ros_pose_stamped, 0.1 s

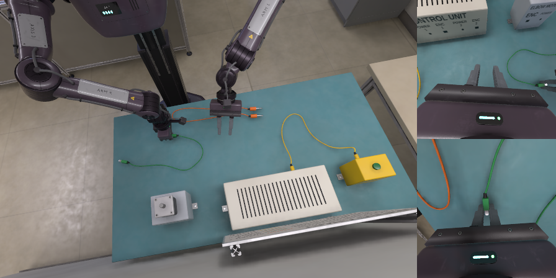R 383 19 15, 0 0 -100, 100 -9 0, 12. L 470 258 146, 59 -16 -79, -26 -97 0, 30. Base. Camera 789 204 873, -38 -2 -92, 16 98 -9
right_pose: {position: {x: 0.3833, y: 0.0192, z: 0.0151}, orientation: {x: 0.739, y: 0.674, z: 0.000, w: 0.002}}
right_gripper: {position: 0.0119}
left_pose: {position: {x: 0.4700, y: 0.2579, z: 0.1458}, orientation: {x: 0.938, y: -0.124, z: 0.320, w: 0.045}}
left_gripper: {position: 0.0296}
base: {forward: 0.0000, left: 0.0000, turn_left: 0.000}

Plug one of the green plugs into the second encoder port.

right_pose: {position: {x: 0.3834, y: 0.0191, z: 0.0294}, orientation: {x: 0.739, y: 0.674, z: 0.000, w: 0.002}}
right_gripper: {position: 0.0001}
left_pose: {position: {x: 0.4699, y: 0.2579, z: 0.1458}, orientation: {x: 0.938, y: -0.124, z: 0.320, w: 0.045}}
